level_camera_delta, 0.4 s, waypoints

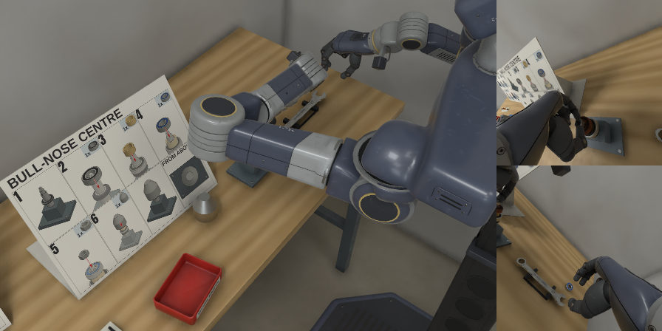R 224 925 1157, -20 96 19, -86 -27 44, 33, tips 15 23 125, 24 71 126, 6 70 125, -10 40 66, -21 40 59. L 10 958 954, 0 100 1, 100 0 -9, 5, tips 16 -32 107, 18 -60 109, 7 -45 63, -10 -42 56, -22 -42 50. Base. Camera 1077, 0 75 67, 100 0 0

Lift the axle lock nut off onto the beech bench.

R500500500500500500501t500500500i500500500m500500500r500500500l499500500 L502502498499427500495t504478486i505523483m500500501r500501501l501501501 B501500500
